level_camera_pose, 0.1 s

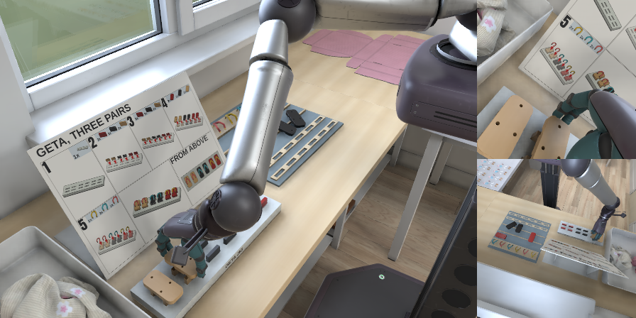R -108 638 499, -2 100 2, -81 -3 59, 75, tips 15 2 124, 23 92 125, 7 92 125, -10 43 56, -22 42 51. Base. Camera 703, 0 61 79, 100 0 0
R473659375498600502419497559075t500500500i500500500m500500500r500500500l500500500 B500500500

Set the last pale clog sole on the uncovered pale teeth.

R473661375498600502420497559061t500514501i500492500m500493500
